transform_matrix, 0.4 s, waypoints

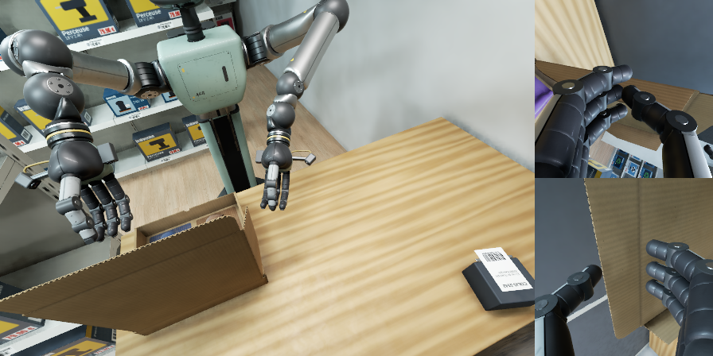R 783 -282 495, 78 1 -62, -62 0 -78, 44, tips 0 -32 145, 23 30 147, 0 30 146, -23 30 146. L 747 17 341, 79 -45 -42, 36 -21 91, 0, tips 0 6 144, 23 -2 145, 0 -7 147, -23 -2 145. Base. Camera 1073 -59 805, -65 15 -74, 35 93 -12
right matrix: 0.005 -0.622 0.783 0.783 -1.000 0.000 0.007 -0.282 -0.005 -0.783 -0.622 0.495; gripper: 0.044; thumb: 0.000 -0.032 0.145; index: 0.023 0.030 0.147; middle: 0.000 0.030 0.146; ring: -0.023 0.030 0.146
left matrix: 0.496 0.364 0.788 0.747 0.868 -0.209 -0.450 0.017 0.000 0.908 -0.420 0.341; gripper: 0.000; thumb: 0.000 0.006 0.144; index: 0.023 -0.002 0.145; middle: 0.000 -0.007 0.147; ring: -0.023 -0.002 0.145
base: 0.000 0.000 0.000

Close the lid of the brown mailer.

right matrix: 0.005 -0.622 0.783 0.798 -1.000 0.000 0.007 -0.281 -0.004 -0.783 -0.622 0.494
left matrix: 0.496 0.364 0.789 0.747 0.869 -0.208 -0.450 0.017 0.000 0.908 -0.420 0.341; thumb: 0.000 0.002 0.142; middle: 0.000 -0.002 0.145
